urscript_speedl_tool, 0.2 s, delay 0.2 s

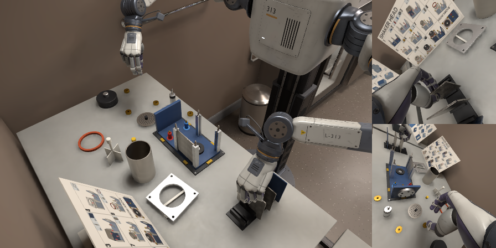R -202 580 879, 0 100 0, -10 0 -100, 28, tips 15 25 124, 23 69 125, 6 68 125, -10 41 66, -21 39 59. L 166 692 394, 20 98 -6, 76 -12 64, 7, tips 15 -36 124, 22 -59 124, 5 -57 123, -10 -40 66, -21 -39 59. Base. Camera 1678, -2 71 70, 100 3 0

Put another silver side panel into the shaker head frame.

speedl(in_tool([0.000, 0.000, 0.000, 0.00, 0.00, 0.00]), a=5) # right
rq_move(179) # right
set_thumb([0.000, 0.000, 0.000]) # right
set_index([0.000, 0.000, 0.000]) # right
set_middle([0.000, 0.000, 0.000]) # right
set_ring([0.000, 0.000, 0.000]) # right
set_little([0.000, 0.000, 0.000]) # right
speedl(in_tool([0.000, 0.000, 0.000, 0.00, 0.00, 0.00]), a=5) # left
rq_move(255) # left
set_thumb([0.004, -0.035, -0.008]) # left
set_index([-0.001, 0.007, 0.000]) # left
set_middle([0.001, 0.014, -0.009]) # left
set_ring([0.000, 0.000, 0.000]) # left
set_little([0.000, 0.000, 0.000]) # left
set_base([0.000, 0.000, 0.00])
